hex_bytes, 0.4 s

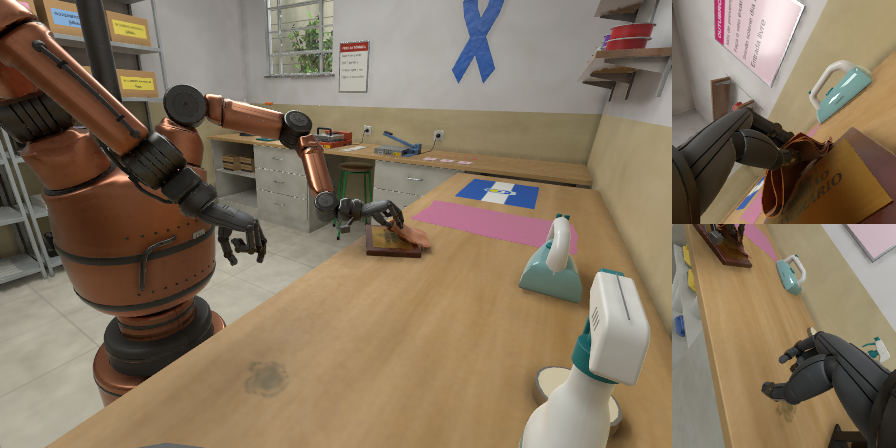R -156 268 519, 11 99 0, 99 -11 1, 21, tips 13 16 104, 12 63 105, 5 36 63, -8 34 56. L 188 328 857, 76 65 -5, -65 76 3, 1, tips 12 -27 106, 22 -40 105, 5 -42 106, -8 -36 47. Camera 1246, 1 36 93, 100 -2 0

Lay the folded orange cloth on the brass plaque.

800800800800800800BCC800800800800800800800800800800800800801A2871684C7F7815FFF800800800800800800800800800800800800
